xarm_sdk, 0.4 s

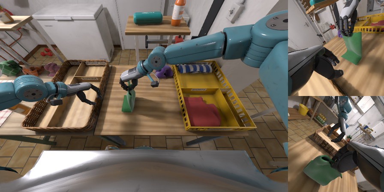R 431 79 181, 1 14 -99, 7 99 14, 2, tips 16 40 123, 21 56 124, 4 57 124. L 376 246 157, -14 -31 -94, -91 42 -1, 26, tips 15 -27 124, 21 -67 125, 4 -67 126. Base. Head 0 57. Camera 127 0 582, 54 0 -84, 0 -100 0
right.set_servo_cartesian([431.0, 79.5, 181.0, 171.8, 0.0, 175.8])
right.set_gripper_position(16)
right.move_thumb(15.7, 39.8, 122.8)
right.move_index(21.3, 55.9, 124.2)
right.move_middle(4.0, 57.3, 124.2)
left.set_servo_cartesian([376.3, 246.1, 156.8, -179.7, -20.0, -115.1])
left.set_gripper_position(227)
left.move_thumb(15.3, -26.6, 124.4)
left.move_index(20.9, -67.1, 125.4)
left.move_middle(4.3, -67.4, 125.6)
base.move(0.0, 0.0, 0.0)
head.move(0.0, 57.3)

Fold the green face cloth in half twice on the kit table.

right.set_servo_cartesian([430.6, 79.5, 180.8, 171.9, 0.0, 175.8])
right.set_gripper_position(0)
right.move_thumb(16.4, 50.2, 118.8)
right.move_index(20.7, 49.6, 122.0)
right.move_middle(4.1, 55.0, 123.0)
left.set_servo_cartesian([376.2, 246.2, 156.8, -179.7, -20.0, -115.1])
left.set_gripper_position(229)
left.move_thumb(15.4, -26.3, 124.4)
left.move_index(20.9, -67.2, 125.8)
left.move_middle(4.3, -67.1, 124.9)
